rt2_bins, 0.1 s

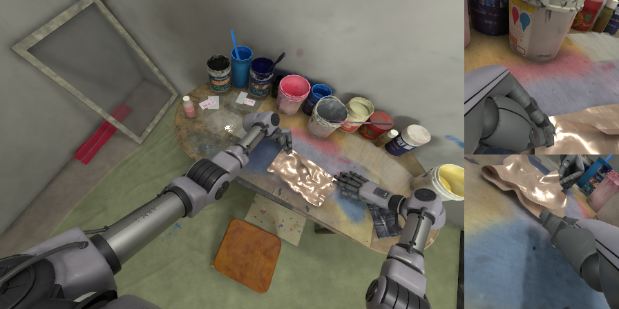R 570 -350 482, 5 14 -99, 37 92 15, 29, tips 56 104 75, 30 143 97, 5 152 104, -20 144 97, -45 124 84. L 643 -47 525, -34 -64 -69, -94 29 20, 0, tips 14 -40 126, 21 -49 125, 5 -46 124, -12 -43 56, -28 -40 51. Base. Camera 216 25 1248, 39 18 -91, 42 -91 0

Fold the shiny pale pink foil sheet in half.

0 128 128 127 128 128 128 180 128 128 128 128 128 128 128 128 128 128 128 128 128 128 128 128 128 128 128 128 128 255 128 128 128 128 128 128 128 128 128 128 128 128 128 128 128 128 128 128
